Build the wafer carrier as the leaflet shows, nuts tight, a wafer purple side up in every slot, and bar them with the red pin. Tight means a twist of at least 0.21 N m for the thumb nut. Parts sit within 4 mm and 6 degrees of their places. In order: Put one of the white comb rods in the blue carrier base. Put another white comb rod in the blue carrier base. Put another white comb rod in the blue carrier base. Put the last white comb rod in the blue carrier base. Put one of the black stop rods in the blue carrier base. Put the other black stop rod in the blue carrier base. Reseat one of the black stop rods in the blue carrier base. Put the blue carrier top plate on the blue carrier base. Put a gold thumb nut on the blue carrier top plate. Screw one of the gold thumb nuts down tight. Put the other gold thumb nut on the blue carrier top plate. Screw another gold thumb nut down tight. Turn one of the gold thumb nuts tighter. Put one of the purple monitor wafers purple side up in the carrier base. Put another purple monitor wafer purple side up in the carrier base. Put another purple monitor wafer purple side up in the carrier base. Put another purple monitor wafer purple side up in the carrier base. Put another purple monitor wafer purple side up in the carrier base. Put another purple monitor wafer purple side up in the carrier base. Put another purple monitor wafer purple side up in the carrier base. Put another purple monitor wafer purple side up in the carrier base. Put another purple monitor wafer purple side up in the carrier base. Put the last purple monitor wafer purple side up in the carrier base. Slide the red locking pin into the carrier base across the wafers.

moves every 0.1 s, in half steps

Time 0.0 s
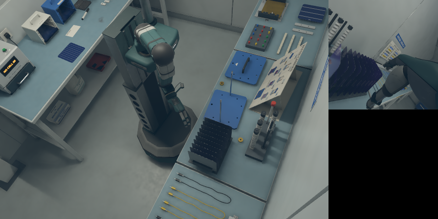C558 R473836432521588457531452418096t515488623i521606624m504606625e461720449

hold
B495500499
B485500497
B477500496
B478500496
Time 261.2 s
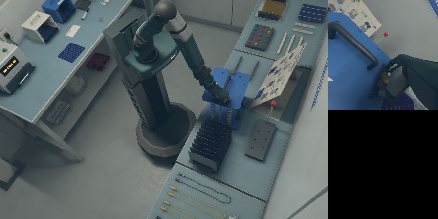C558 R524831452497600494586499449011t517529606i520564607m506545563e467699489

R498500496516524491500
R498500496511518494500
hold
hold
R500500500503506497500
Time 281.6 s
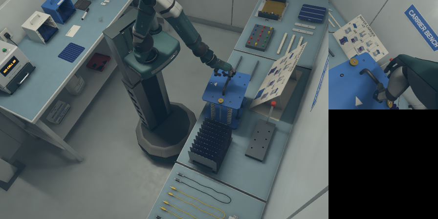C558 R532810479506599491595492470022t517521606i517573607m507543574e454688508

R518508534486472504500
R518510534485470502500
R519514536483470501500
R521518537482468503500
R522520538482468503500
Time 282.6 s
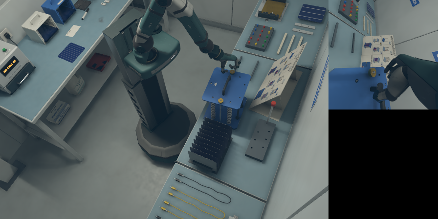C558 R544820495514591462596498529022t517521606i517572607m507543574e468694511

R515532519489482501500
R508532509
R502532504499498499500
R499528501
R499520501
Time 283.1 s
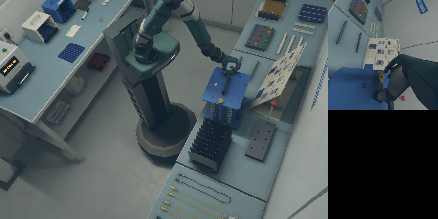C558 R546828497517589458593500537022t517521606i517573607m507543574e476699511

hold
hold
hold
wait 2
R501502501
hold
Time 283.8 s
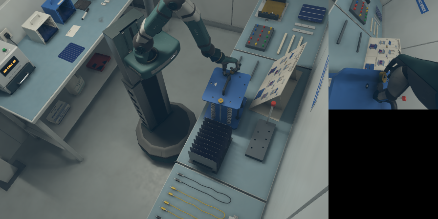C558 R546830498517589458593499537022t517521606i517573607m507543574e477700511

hold
hold
Rt501511500i501489500
Rt501512500
Ri501489500
Rt500499499i501498499
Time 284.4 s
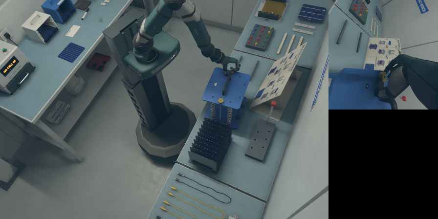C558 R546830498517589459593499537013t517527608i517566609m507543574e477700511

Rt501505496i502492495m500500498
Rt501512493i503486491m500500497
Rt501515494i503485492m500500497
Rt502516493i503483492m500500497
Rt502516494m500500497
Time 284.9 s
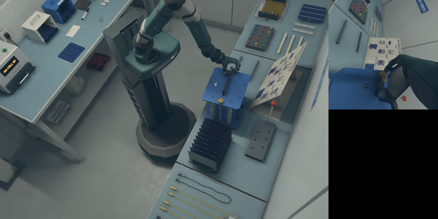C558 R546830497517589459593499537012t517527606i519564607m507544570e477700511

R497498503m500500497
Rt502516493m500500497
hold
R497500503503504503500m500500497
R497500503513514506500
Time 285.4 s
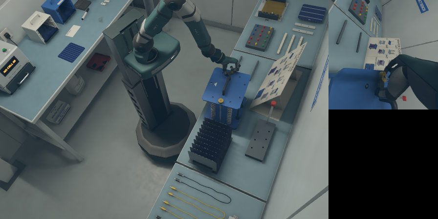C558 R546830497516590459593499536011t516528606i518564608m507544566e477700511

R499500501520522507500
R499500501522524506500m500501498
R499498501520524504500
R500498500520524504500
R500500500520524504500
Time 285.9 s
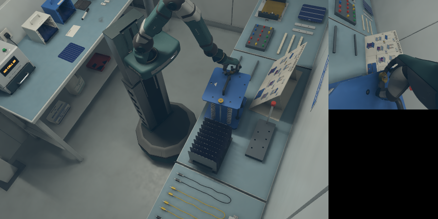C558 R546830498505597474599499516012t515528607i518564608m507545563e476700510

R500500500519524503500
R500500497519524503500
R500500497517524502500
R500500497518526500500
R500500497517526499500
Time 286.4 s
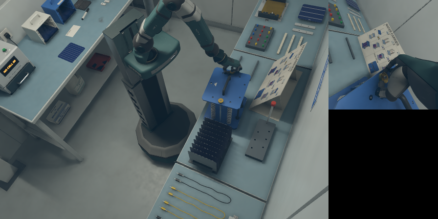C558 R545830499500600490600500495011t515528606i519563607m507545563e476700509

R500500497514520499500t505516492
hold
hold
hold
R500498497507510498500
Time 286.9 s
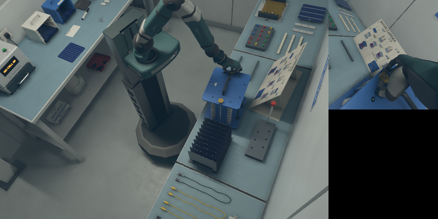C558 R545830499500600496599500486011t517529606i519564607m507545563e476700509

R500500497514520496500
R500500497517526496500
R500500497517524496500
R498500496517524496500
R498500496518526495500
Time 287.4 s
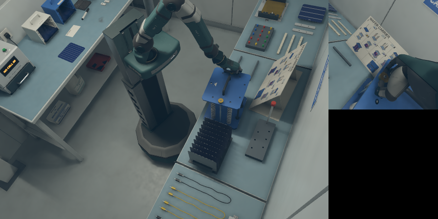C558 R545830499504599510594500467011t517529606i519564607m507545563e476700508

R498500496517526493500
R498500496517524493500
R498500496517524493500
R498500496516524491500
R498500496518524489500
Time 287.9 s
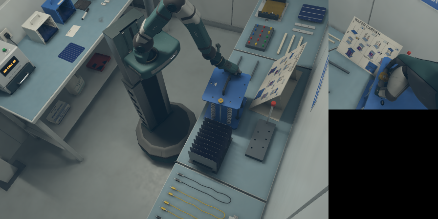C558 R546830500514596522585500447010t517529606i519564607m507545563e477700508

R497500497518522489500
R500500497511514494500
R500500497505506497500
hold
Rt505515493i502484492
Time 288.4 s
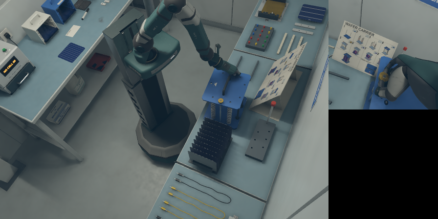C558 R546831500522593528579500438010t517529606i519564607m507545563e477701507

R500498497t504511496i502488495
Rt501504498i500495498
Rt499499500i500501500
Rt499496501i499503500
Rt499495500i500504499
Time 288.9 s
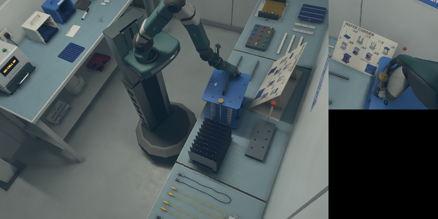C558 R546830500522593528579500438015t517526607i518566608m507545563e477701507

R500500497500500500500t500494499i499506499m500499505
Rm500498507
R499500501t500499499m500498507
R499500501499498501500t500501500i499500500m500500506
R501500501492490506500
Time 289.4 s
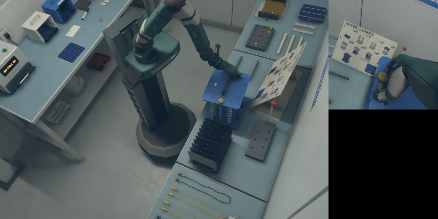C558 R546830500521594527579500439020t516522606i517572607m507543572e477701507

R501500501485480511500m500501503
R501500501482474511500
R501498501481474510500
R500498500481474510500
R500498500481474510500
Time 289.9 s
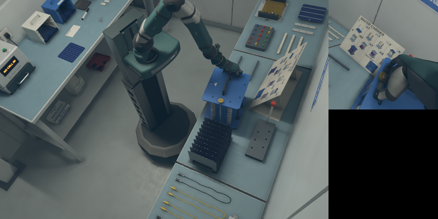C558 R545830499507599515591500459020t516522606i517571607m507543574e476700508

R500500500482474508500
R501500501482474505500
R501500501482474505500
R501498501482474505500
R500498500482474503500
